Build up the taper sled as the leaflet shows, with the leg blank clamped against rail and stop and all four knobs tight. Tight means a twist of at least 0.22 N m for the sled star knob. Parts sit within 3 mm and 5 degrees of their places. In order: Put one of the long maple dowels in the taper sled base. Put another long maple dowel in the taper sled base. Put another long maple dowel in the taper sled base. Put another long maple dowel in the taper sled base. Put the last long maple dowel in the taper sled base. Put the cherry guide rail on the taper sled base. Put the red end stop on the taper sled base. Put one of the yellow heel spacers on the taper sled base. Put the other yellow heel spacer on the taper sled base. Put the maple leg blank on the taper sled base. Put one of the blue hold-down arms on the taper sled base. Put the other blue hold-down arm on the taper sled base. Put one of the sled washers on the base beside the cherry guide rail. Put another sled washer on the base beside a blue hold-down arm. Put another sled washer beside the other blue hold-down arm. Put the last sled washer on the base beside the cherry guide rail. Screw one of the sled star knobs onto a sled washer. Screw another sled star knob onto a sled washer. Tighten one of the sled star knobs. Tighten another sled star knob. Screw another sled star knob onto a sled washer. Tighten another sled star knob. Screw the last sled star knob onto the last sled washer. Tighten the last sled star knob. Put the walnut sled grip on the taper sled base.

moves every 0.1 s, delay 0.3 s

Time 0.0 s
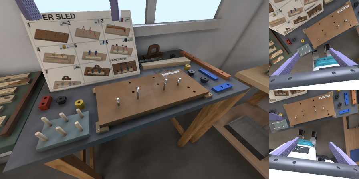C542 R534500281500600500600500497128e586469241 L476509302500600500600500497128e420477267

hold
R500498500 L500498500
R500493500e500493500 L500493500e500493500
R500486500e501485500 L500486500e499485500
R500480500e500480500 L500480500e500480500
R500475500e498479501 L500475500e503479500
R500475500e497478499 L500475500e503479500
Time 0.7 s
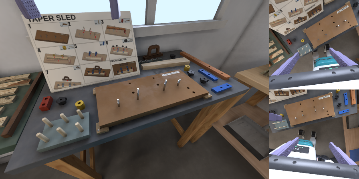C542 R534500281500600500600500497128e586470241 L476509302500600500600500497128e420478267

R500479500e499479500 L500479500e501479500
R500481500e501480501 L500481500e500480500
R500479500e499479498 L500479500e500479499
R500479500e499479499 L500479500e500480500
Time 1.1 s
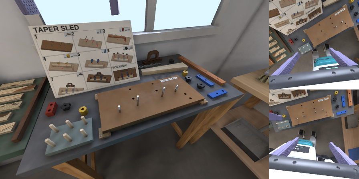C542 R534499281500600500600500497128e585470241 L476508302500600500600500497128e421478267

R500480500e500480500 L500480499e500480500
R500482500e502481502 L500482500e499481500
R500481500e502481501 L500481500e499481500
R500480500e501480500 L500480500e500480500
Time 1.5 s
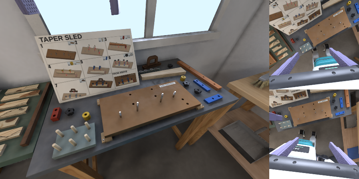C542 R534499281500600500600500497128e585470241 L476508302500600500600500497128e421478267

R500483500e502480500 L500483500e498480500
R500489500e503483499 L500489500e497484501
hold
hold
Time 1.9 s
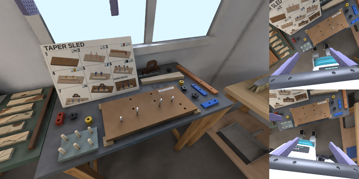C542 R534499281500600500600500497128e586470241 L476508302500600500600500497128e421478267

hold
hold
hold
B500500498
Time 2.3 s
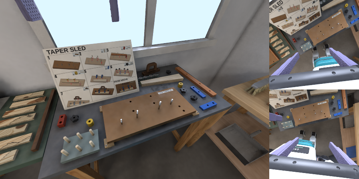C542 R534501281500600500600500497128e587469241 L476510302500600500600500497128e420478267

B500500492
B500500483
B500500475
L501500500 B500500467
B500500459
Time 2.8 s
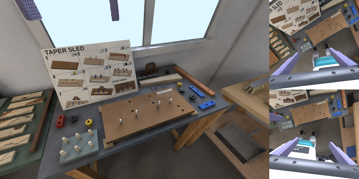C542 R534500281500600500600500497128e586469241 L476510302500600500600500497128e420478266

B500500452
R501500499 B500500446
L501499500 B500500440
B500500435
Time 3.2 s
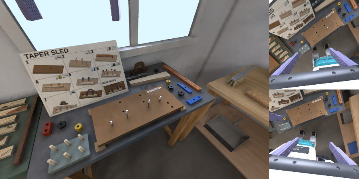C542 R534500281500600500600500497128e586469242 L476510302500600500600500497128e419477265

L501500500 B500500431
B500500427
B500500423
B500500421
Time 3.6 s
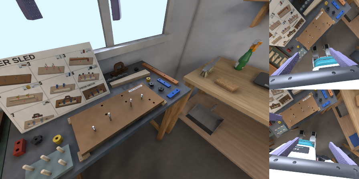C542 R534500280500600500600500497128e586469243 L477509302500600500600500497128e419477265

B500500419
B500500419
B500500420
B500500421
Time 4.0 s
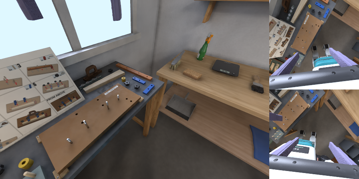C542 R534500280500600500600500497128e586469243 L477509302500600500600500497128e419477264

B500500423
B500500426
B500500429
B500500434
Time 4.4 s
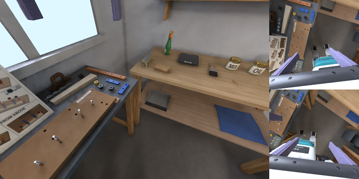C542 R534500280500600500600500497128e586469243 L477509302500600500600500497128e419477264

B500500439
B500500445
L499500500 B500500452
B500500459
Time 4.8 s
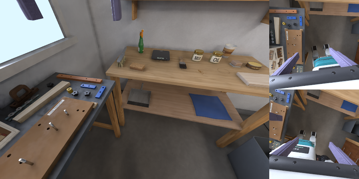C542 R534500280500600500600500497128e586469243 L477509302500600500600500497128e419477265

B500500466
B500500473
B500500482
B500500490
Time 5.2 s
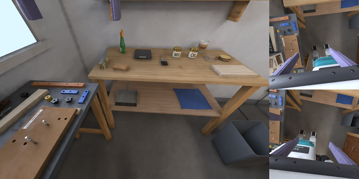C542 R534500280500600500600500497128e586469242 L477509302500600500600500497128e420477266

R499500501 L499500500 B503500497
B512500500
B525500501
L500501503 B538500500
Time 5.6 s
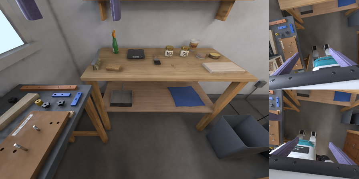C542 R534500280500600500600500497128e587469241 L477509302500600500600500497128e420477267

B549500499
B556500499
R500500501 B560500500
B559500500
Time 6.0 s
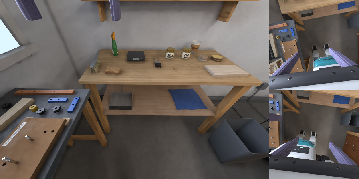C542 R534500281500600500600500497128e586469238 L476509302500600500600500497128e420478264

B555500500
B547500500
B537500500
B525500500
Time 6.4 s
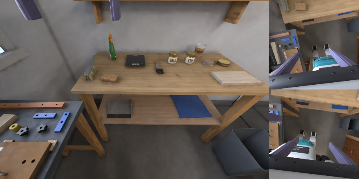C542 R534500281500600500600500497128e586469237 L476510302500600500600500497128e420477263

B511500500
B501500502
B499500508
B500500515
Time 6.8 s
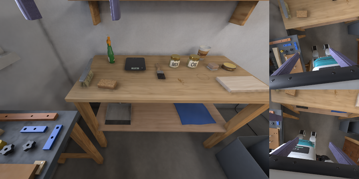C542 R534500281500600500600500497128e586469240 L476510302500600500600500497128e420477266

B502500521
B502500527
B503500534
L499500499 B503500540
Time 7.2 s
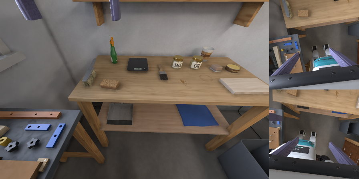C542 R534500281500600500600500497128e587469240 L476509302500600500600500497128e420477267

R499500500 B503500545
B503500550
B504500556
B504500561
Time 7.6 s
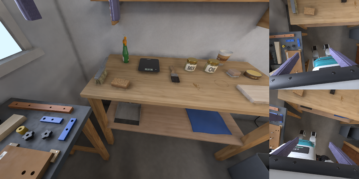C542 R534500281500600500600500497128e587469239 L476510302500600500600500497128e421478268

R499500501 B504500565
B504501568
B504501572
L499500500 B504500575
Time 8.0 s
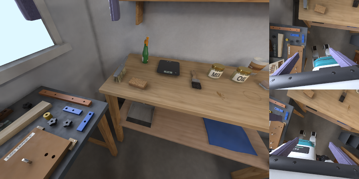C542 R534500281500600500600500497128e587469238 L476510302500600500600500497128e421478269

B504500578
B505500580
B505500581
B505501582
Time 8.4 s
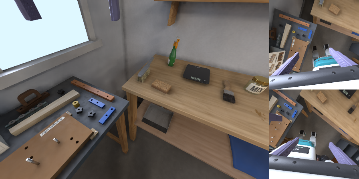C542 R533500281500600500600500497128e587469238 L476510302500600500600500497128e421478269

B505501583
B505500583
B505500582
B505500581
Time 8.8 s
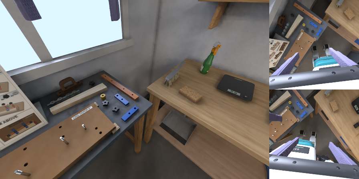C542 R533500281500600500600500497128e587469238 L476510302500600500600500497128e421478269

B505500580
B505501578
B504501576
B504500573
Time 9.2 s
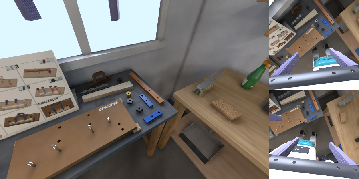C542 R533500281500600500600500497128e587469238 L476510302500600500600500497128e421478269

B504500569
B504500564
B504500560
B503500556
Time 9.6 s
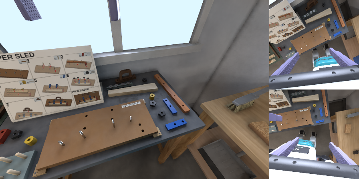C542 R533500281500600500600500497128e587469238 L476510302500600500600500497128e421478269

B503500551
B503500546
R501500500 L501500500 B503500540
B502500534
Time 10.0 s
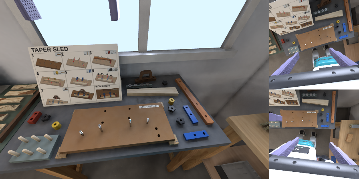C542 R533500281500600500600500497128e587469239 L476510302500600500600500497128e421478268

B501500527
B501501521
B501501515
R500500500 B501500509
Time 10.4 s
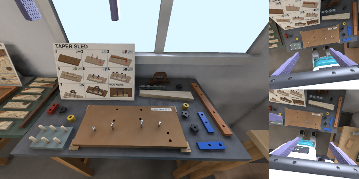C542 R534500281500600500600500497128e587469240 L476510302500600500600500497128e420478268

L501500500
hold
hold
hold
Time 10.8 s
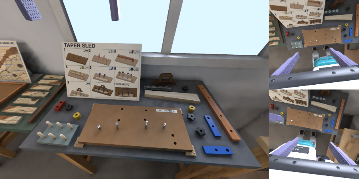C542 R534500281500600500600500497128e586469241 L476510302500600500600500497128e420478267

R511513509e516509511 L491516500500500500460
R524527517 L483533501500500500460
R530534523 L478542502500500500460
R531536524 L476544501
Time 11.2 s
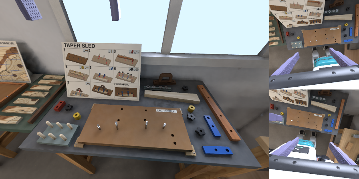C542 R534501281500600500600500497128e586469241 L476510302500600500600500497128e420478267

R532537524e527519506 L475545500500500500460e467520497
R533537524e525519505 L475545501499500500460e469520496
R533537524e524520506 L475545501499500500460e471522497
R533537524e522521506 L475546501500500500463e472524496
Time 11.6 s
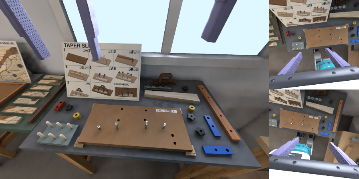C542 R547516291500600500600500497128e600477247 L466529302500600500600500497092e406485268

R532537524e520521506 L475546501e474525495
R532537524e518521505 L476545500e475525495
R533537524e517520505 L476545501e477526494
R533537524e515520505 L475545501e478526493
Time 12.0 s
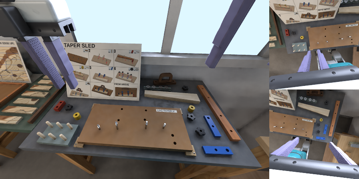C542 R562533302500600500600500497128e610486249 L455550302500600500600500497026e392495266

R532537524e513520506 L475546501e480527491
R532536524 L475546501e482527491
R533536525e512525509 L476544501e484525490
R533537525 L479541500
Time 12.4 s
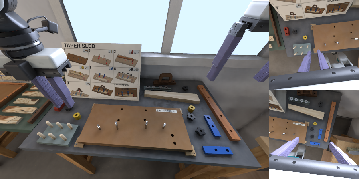C542 R576550312500600499600500497128e618495252 L444570302500600500600500497026e382506263

R533538524e509525510 L487534500
R532537524e507524510 L493526500
R531536524 L498514500
R529535522
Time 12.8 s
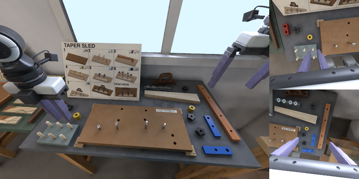C542 R591566323500600499600500497128e623506255 L434589303500600500600500497026e374518259

R520531515e503519507
R510525508
R504514503
hold
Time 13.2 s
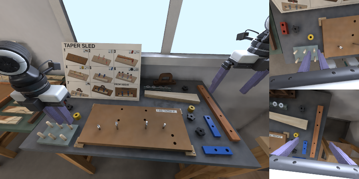C542 R604582333500600499600500497128e624515260 L433595303500600500600500497026e373521258

hold
hold
L500510501
L500519501
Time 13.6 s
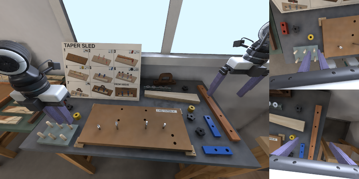C542 R606588334500600500600500497128e625519262 L433595303500600500600500497026e373521258

L500521500
L500519500
L500512500
hold
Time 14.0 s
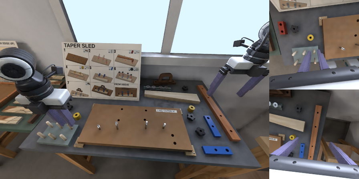C542 R606588334500600500600500497128e625519261 L433600303500600500600500497026e373522259

hold
L500499500500500500474
hold
hold
hold
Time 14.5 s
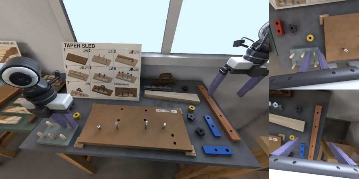C542 R606587334500600500600500497128e625519261 L433604303500600500600500497026e373524260

hold
hold
L500499500
L500494500
L500488500
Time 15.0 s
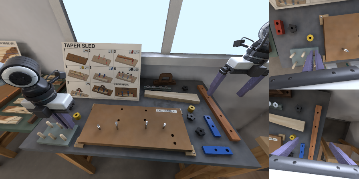C542 R606587334500600500600500497128e625519261 L433604303500600500600500497008e373524260

L500485499
L500486500
L500491500
hold
